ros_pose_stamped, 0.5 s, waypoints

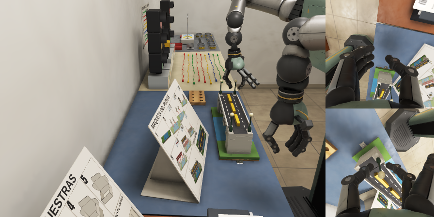R 359 -229 155, -9 6 -99, -80 59 11, 28, tips 0 -24 145, 23 103 129, 0 22 147, -23 100 131. L 391 391 203, -6 0 -100, 100 0 -6, 25, tips 0 22 145, 23 -21 147, 0 -21 147, -23 -21 147. Base. Camera 735 1024 636, -1 -90 -43, -100 3 -3
right_pose: {position: {x: 0.3589, y: -0.2291, z: 0.1548}, orientation: {x: 0.452, y: -0.890, z: -0.050, w: 0.026}}
right_gripper: {position: 0.0281}
right_thumb: {thumb_x: 0.0000, thumb_y: -0.0238, thumb_z: 0.1452}
right_index: {index_x: 0.0230, index_y: 0.1025, index_z: 0.1292}
right_middle: {middle_x: 0.0000, middle_y: 0.0220, middle_z: 0.1468}
right_ring: {ring_x: -0.0230, ring_y: 0.1000, ring_z: 0.1314}
left_pose: {position: {x: 0.3909, y: 0.3912, z: 0.2028}, orientation: {x: -0.708, y: -0.705, z: 0.022, w: 0.022}}
left_gripper: {position: 0.0254}
left_thumb: {thumb_x: 0.0000, thumb_y: 0.0224, thumb_z: 0.1445}
left_index: {index_x: 0.0230, index_y: -0.0211, index_z: 0.1465}
left_middle: {middle_x: 0.0000, middle_y: -0.0207, middle_z: 0.1470}
left_ring: {ring_x: -0.0230, ring_y: -0.0208, ring_z: 0.1468}
base: {forward: 0.0000, left: 0.0000, turn_left: 0.000}

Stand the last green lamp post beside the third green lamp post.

right_pose: {position: {x: 0.3599, y: -0.2287, z: 0.1603}, orientation: {x: 0.452, y: -0.890, z: -0.050, w: 0.026}}
right_gripper: {position: 0.0283}
right_index: {index_x: 0.0230, index_y: 0.1024, index_z: 0.1297}
right_middle: {middle_x: 0.0000, middle_y: 0.0215, middle_z: 0.1469}
right_ring: {ring_x: -0.0230, ring_y: 0.1023, ring_z: 0.1288}
left_pose: {position: {x: 0.3909, y: 0.3910, z: 0.2028}, orientation: {x: -0.708, y: -0.705, z: 0.022, w: 0.022}}
left_gripper: {position: 0.0259}
left_thumb: {thumb_x: 0.0000, thumb_y: 0.0231, thumb_z: 0.1446}
left_index: {index_x: 0.0230, index_y: -0.0211, index_z: 0.1471}
left_middle: {middle_x: 0.0000, middle_y: -0.0212, middle_z: 0.1471}
left_ring: {ring_x: -0.0230, ring_y: -0.0212, ring_z: 0.1469}
base: {forward: -0.0001, left: 0.0001, turn_left: 0.001}
